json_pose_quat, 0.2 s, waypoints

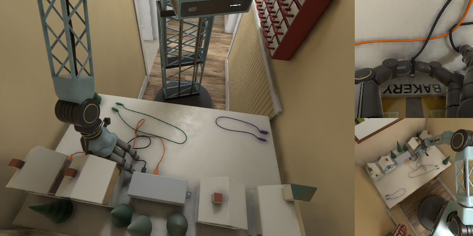R 652 -511 22, 19 1 -98, 35 93 8, 4, tips 0 -16 158, 30 94 177, 0 11 161, -30 94 176. Base. Camera 923 -321 676, -52 15 -84, 24 97 2
{"arm": {"position": [0.652, -0.511, 0.022], "rotation": [0.093, 0.179, 0.979, 0.022], "gripper": 0.004, "thumb": [0.000, -0.016, 0.158], "index": [0.030, 0.094, 0.177], "middle": [0.000, 0.011, 0.161], "ring": [-0.030, 0.094, 0.176]}, "base": [0.000, 0.000, 0.000]}

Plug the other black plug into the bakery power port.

{"arm": {"position": [0.654, -0.510, 0.020], "gripper": 0.000, "thumb": [0.000, -0.010, 0.155], "middle": [0.000, 0.000, 0.155], "ring": [-0.030, 0.094, 0.177]}}
